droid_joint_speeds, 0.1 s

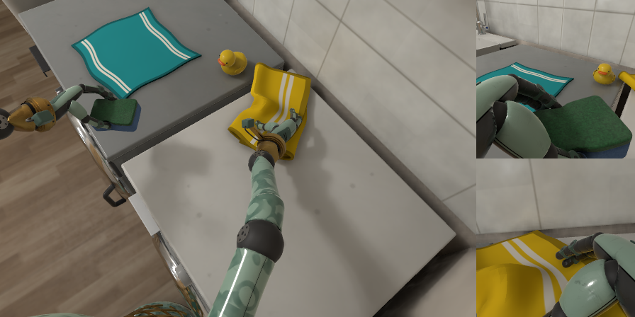R joints 98 18 25 48 39 22 1, 660 -263 23, 73 33 -60, 46 -88 9, 81, tips 13 -6 103, 18 89 104, 3 90 106. L joints 130 34 33 90 -11 -6 15, 536 101 131, 14 -73 -67, -99 -16 -4, 49, tips 13 -6 104, 18 -68 106, 4 -69 105. Torso joints 619. Camera 191 -200 710, 44 2 -90, 15 -99 6

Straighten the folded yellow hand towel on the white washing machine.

[0.00, 0.00, 0.00, 0.00, 0.00, 0.00, 0.00, 0.00, 0.000, 0.000, 0.000, 0.000, 0.000, 0.000, 0.000, 0.000, 0.000, 0.00, 0.00, 0.00, 0.00, 0.00, 0.00, 0.00, 0.57, 0.000, 0.000, 0.000, 0.000, 0.000, 0.000, 0.000, 0.000, 0.000, 0.000]
